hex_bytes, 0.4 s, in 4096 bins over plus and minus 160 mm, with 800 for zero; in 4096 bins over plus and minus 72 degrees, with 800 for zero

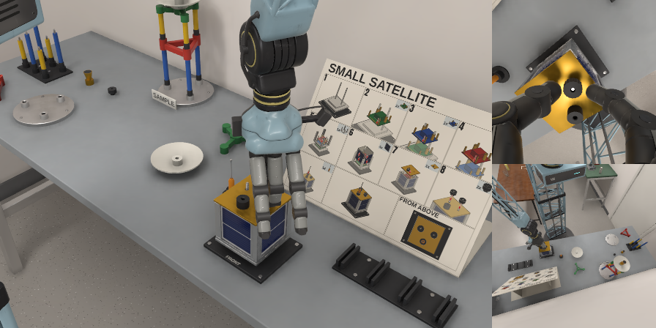R 42 615 774, 0 100 1, 15 1 -99, 30, tips 0 -28 176, 30 122 159, 0 25 178, -30 122 159. Base. Camera 774, 0 59 81, 100 0 0

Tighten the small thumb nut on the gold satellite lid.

80A7F27FD804802358CC98008008008008008008008008008008107F3800800800
